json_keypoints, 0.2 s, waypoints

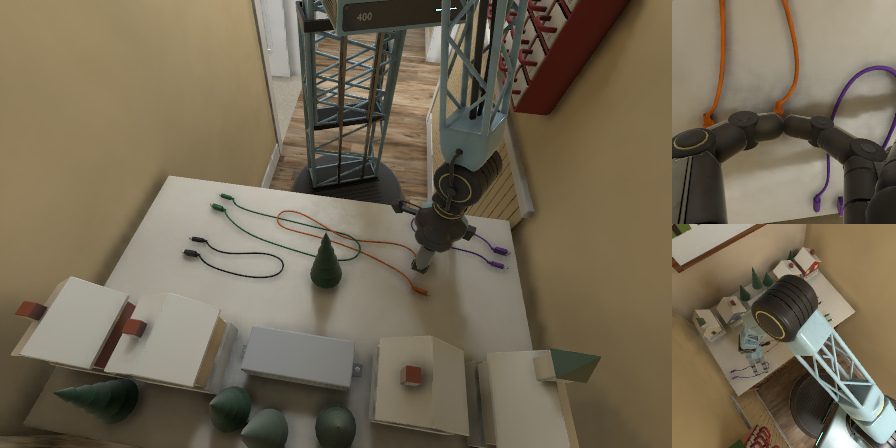R 644 -22 23, 0 0 -100, -76 65 0, 0, tips 0 -12 158, 30 124 158, 0 8 161, -30 122 159. Base. Camera 923 -321 676, -52 15 -84, 24 97 2
{"arm": {"points": [643.7, -21.9, 142.8, 651.5, -28.5, 22.8, 636.4, -15.4, 22.7], "thumb": [0.0, -12.4, 158.3], "index": [30.3, 124.2, 157.5], "middle": [0.0, 8.2, 160.9], "ring": [-30.3, 122.0, 159.5]}, "base": [0.0, 0.0, 0.000]}

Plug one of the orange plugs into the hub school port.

{"arm": {"points": [642.4, -21.5, 142.6, 650.2, -28.2, 22.6, 635.1, -15.1, 22.6], "thumb": [0.0, -11.9, 157.9], "index": [30.3, 123.0, 158.7], "middle": [0.0, 6.3, 159.8], "ring": [-30.3, 122.6, 157.9]}, "base": [0.1, 0.0, 0.000]}
